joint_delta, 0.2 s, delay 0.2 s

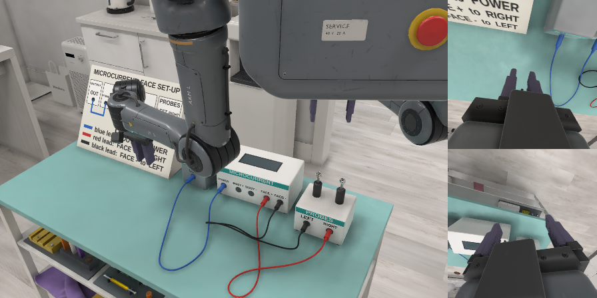R joints 17 -6 -23 81 8 -99 16, 501 -65 974, 0 0 -100, 0 -100 0, 94. L joints 4 -6 53 96 -43 -92 -37, 347 465 917, 8 -4 -100, -46 -89 0, 26. Torso joints 627. Base. Camera -560 128 1549, 83 10 -55, 10 -99 -4

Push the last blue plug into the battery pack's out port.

done
